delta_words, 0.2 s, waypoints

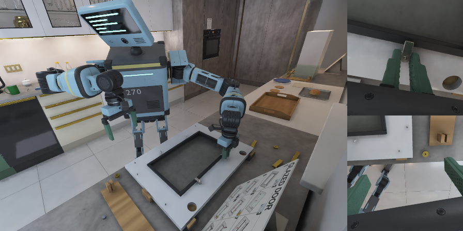R -226 348 543, 4 100 -3, -60 0 -80, 110. L 230 546 582, 0 100 0, 73 0 68, 14. Base. Camera 610, -2 47 88, 100 5 0

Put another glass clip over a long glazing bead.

R right 0 L right 1 down 6 tipaway 0 close 5 B500500500
